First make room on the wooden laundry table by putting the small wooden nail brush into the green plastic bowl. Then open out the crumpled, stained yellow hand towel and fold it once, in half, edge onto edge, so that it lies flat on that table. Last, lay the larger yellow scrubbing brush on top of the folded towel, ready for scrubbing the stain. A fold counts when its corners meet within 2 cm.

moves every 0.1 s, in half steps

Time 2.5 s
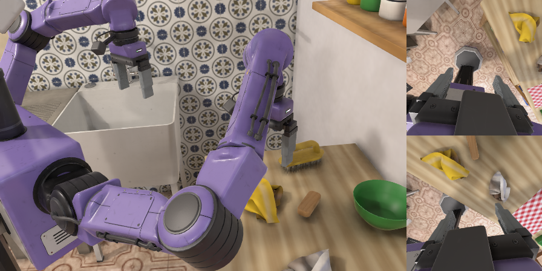C530 R529605402500600500573500431094e496585333 L452586458500600499573499432094e377549493

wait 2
R504502501500496498500
R513504503498488492500
R526506507495480487500
R539508510494470481500
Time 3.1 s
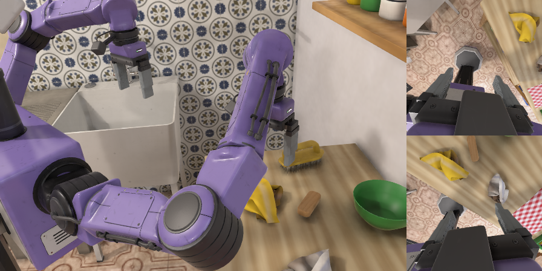C530 R531605402503600500576498435094e496584333 L452586458500600499573499432094e377549493

R552508514491460475500
R563508518490450469500e498478511
R574508524486440464500e498476513
R584506530484430460500e497470515
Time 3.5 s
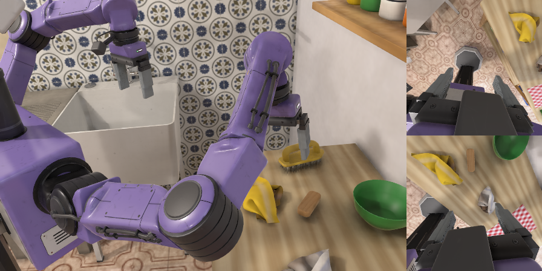C530 R538606404515599497586485452094e496581335 L452586458500600499573499432094e377549493

R592504538479420455500e497470517
R596502548472412453500e499468523
R600498559467404448500e499468527
R598494572461396447500e500468529
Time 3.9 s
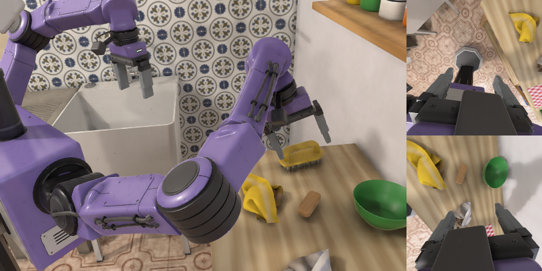C530 R554607412542591497591458500094e496576339 L452586458500600499573499432094e377549493

R595488585456390444500e500466531
R587484596451384441500e499464533
R577484609446380437500e497464535
R563484620442376434500e495466538
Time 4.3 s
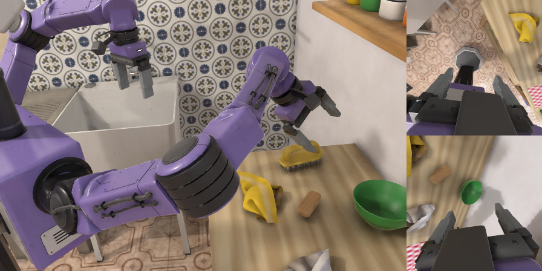C530 R567605425565575509557443559094e496570344 L452586458500600499573499432094e377549493

R547488629437374433500e496466542
R530490635434374428500e497468544
R515496634427372421500e495468546
R505504625410368410500e493468546
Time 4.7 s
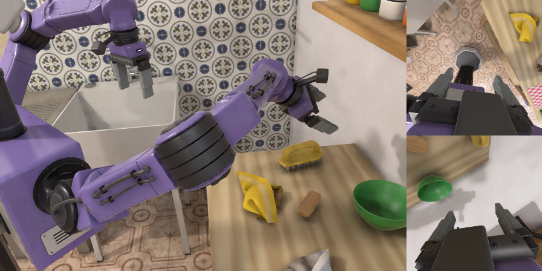C530 R574604445575556534486464592094e495565352 L452586458500600499573499432094e377549493

R501514606390362394500e491468547
R496530580371360379500
R490546551359362370500
R484566524355366368500
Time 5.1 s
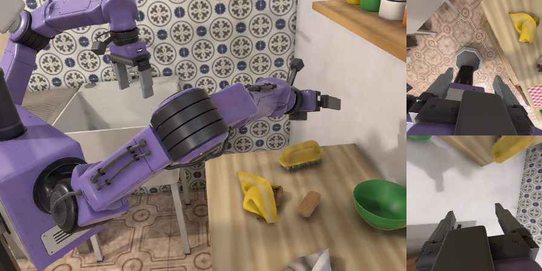C530 R574608459570542558429544554094e493559359 L452586458500600499573499432094e377549493

R478582500355368372500
R473596479360372384500
R471602457367376397500
R471604439373382410500e484478532
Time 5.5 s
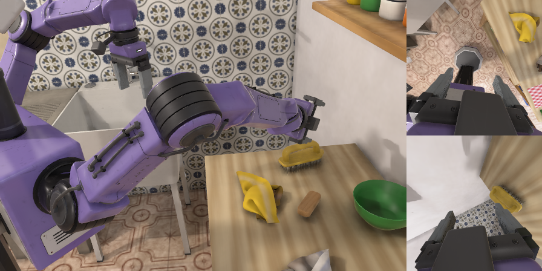C530 R571621458555550567473587458094e491556364 L452586458500600499573499432094e377549493

R472600424382388422500e482478532
R474592413393396434500e483478534
R479580408404404448500
R483568408414416460500
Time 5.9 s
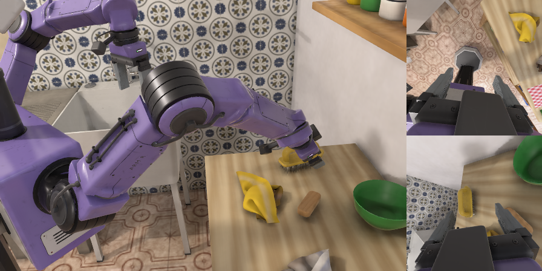C530 R567635446541570559540544420094e489553368 L452586458500600499573499432094e377549493

R488554411427428470500
R490542420438440478500
R493530436452452483500e489492517
R495518454467466490500e491492516
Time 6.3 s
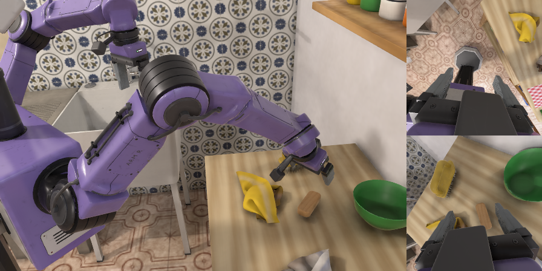C530 R565643433533583544572508431094e488552371 L452586458500600499573499432094e377549493

R496512472480480494500e495496513
Re497496507
R499502494
R500500498
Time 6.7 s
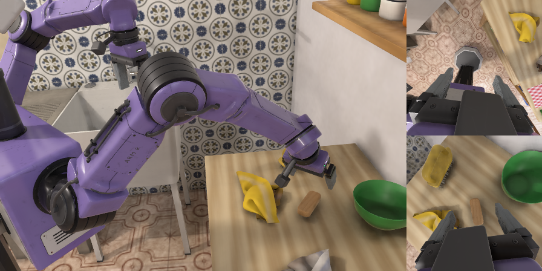C530 R565644429532586539578500437094e487551372 L452586458500600499573499432094e377549493

hold
hold
R500514500500500500474
R500532500
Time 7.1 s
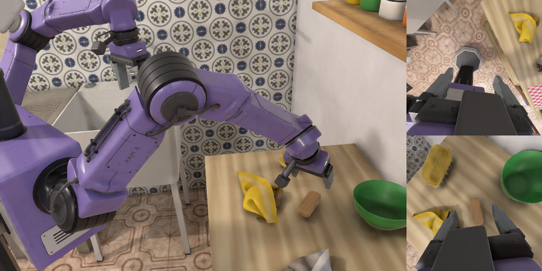C530 R565645429532586539578500437068e487551372 L452586458500600499573499432094e377549493

R500558500
R500576500
R500576500
R498566498
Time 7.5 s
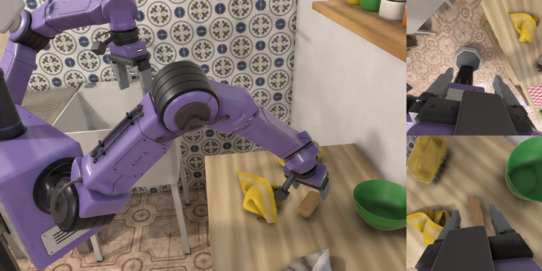C530 R565656429532586539578500437068e491555373 L452586458500600499573499432094e377549493

R498542498
hold
hold
hold
hold
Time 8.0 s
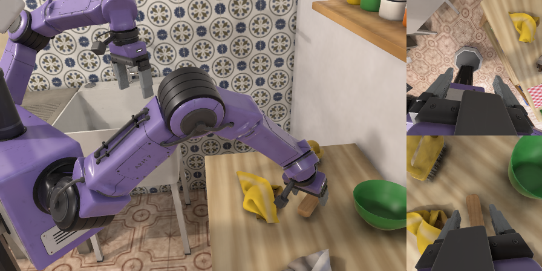C530 R565660429532586539578500437068e494558373 L452586458500600499573499432094e377549493

R502508500
R502518502
R502534502
R501546504
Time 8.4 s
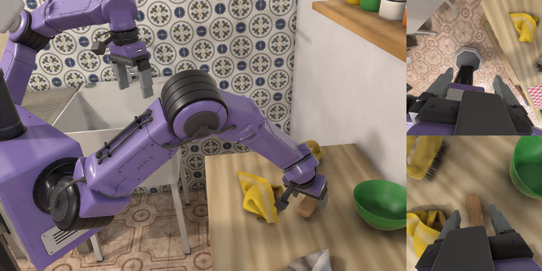C530 R565663429532586539578500437068e495559373 L452586458500600499573499432094e377549493

R500548502
R500542502
R500526500
R500514500
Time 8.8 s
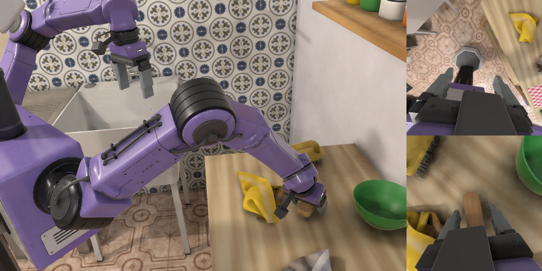C530 R565669430532586539578500437068e498563374 L452586458500600499573499432094e377549493

hold
hold
hold
R500500500500500500460
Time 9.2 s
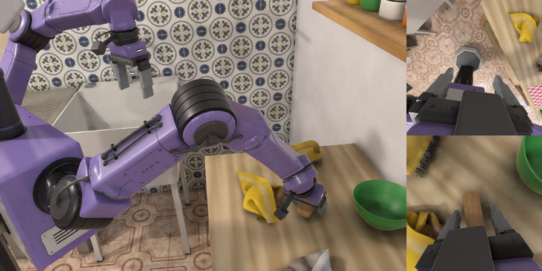C530 R565669430532586539578500437064e498564374 L452586458500600499573499432094e377549493

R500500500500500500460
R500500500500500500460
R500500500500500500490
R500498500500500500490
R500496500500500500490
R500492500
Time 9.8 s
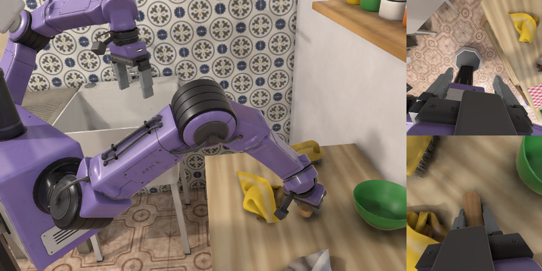C530 R565669430532586539578500437039e498564374 L452586458500600499573499432094e377549493

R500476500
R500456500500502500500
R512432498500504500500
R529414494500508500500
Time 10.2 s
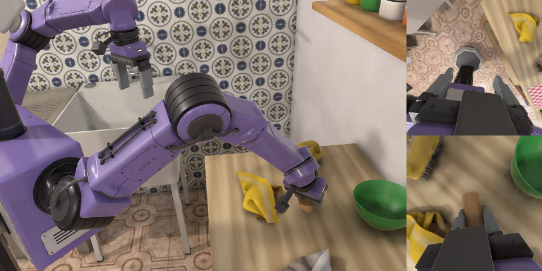C530 R566663429532586539577500436039e496561374 L452586458500600499573499432094e377549493

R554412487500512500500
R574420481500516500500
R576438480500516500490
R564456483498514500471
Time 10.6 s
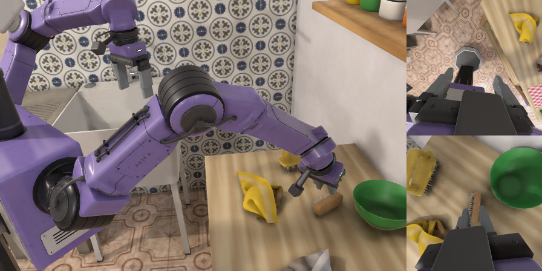C530 R576651427535586537572500431011e494558375 L452586458500600499573499432094e377549493

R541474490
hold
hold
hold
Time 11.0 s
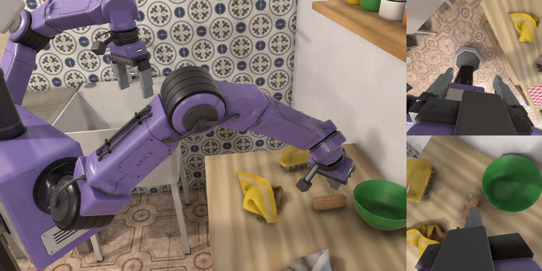C530 R580648426536587535570500429000e494559376 L452586458500600499573499432094e377549493

hold
hold
R500500500
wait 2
R500502502502504500540
R501504504502510500540
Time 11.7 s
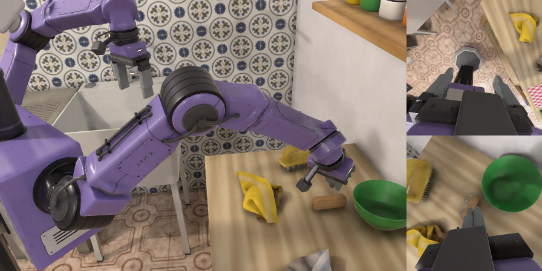C530 R580649426536586535569500428021e494559376 L452586458500600499573499432094e377549493

R500510508500520500540
R500514510500530500532
R499520515500536500500
R497524517500542500500
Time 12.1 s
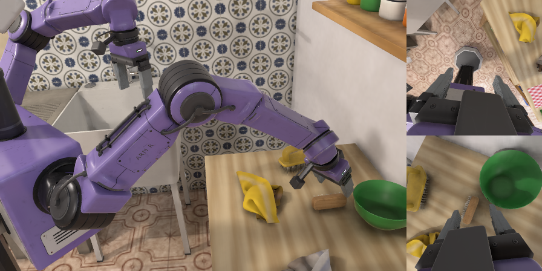C530 R580651427541586529558500418068e493558383 L452586458500600499573499432094e377549493

R498526519500544500500
R498526519500546500500
R497524517500546500500
R497522517500546500500
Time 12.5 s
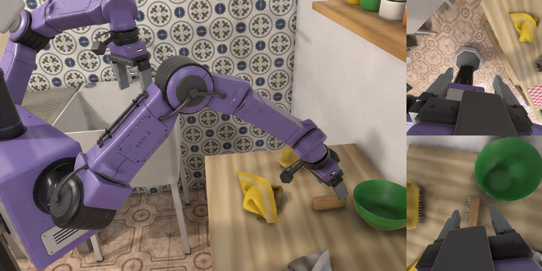C530 R580655430547586519536501407068e490559396 L452586458500600499573499432094e377549493

R497522515500544500500
R497520515500540500500
R498518513500532498500
R498512509500522498500
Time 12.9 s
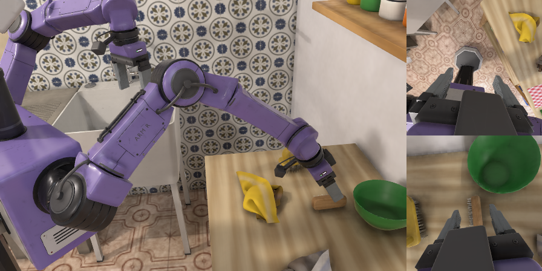C530 R579658432550586509516501401068e485563409 L452586458500600499573499432094e377549493

R499508506500514498500
R498502502500506500500
hold
hold
R500500500
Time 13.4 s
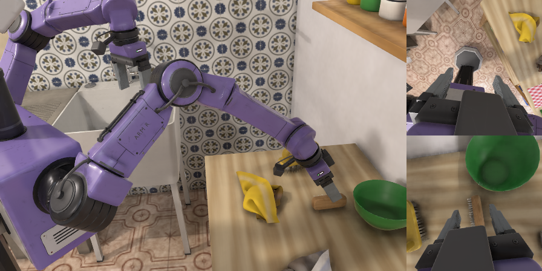C530 R579659433550586507512500401068e484564412 L452586458500600499573499432094e377549493

hold
R500502500
R500508500
R498518498
R498534498
R498548500
